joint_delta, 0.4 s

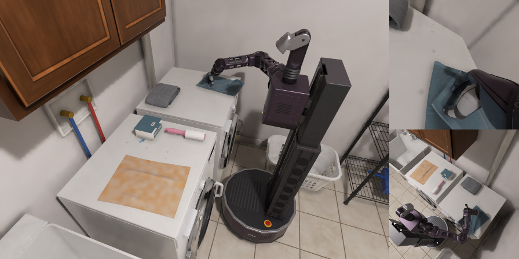R joints 69 70 -75 102 49 -78 78, 507 -380 871, -4 4 -100, 74 -67 -6, 32, tips 13 17 104, 17 61 105, 4 62 105, -11 62 102, -23 64 92. Torso joints 602. Camera 169 944 1672, 24 -70 -67, -95 -32 0

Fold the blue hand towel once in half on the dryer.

R504501491499500505502484t501515497i500493499m500497500r500495500l500495500
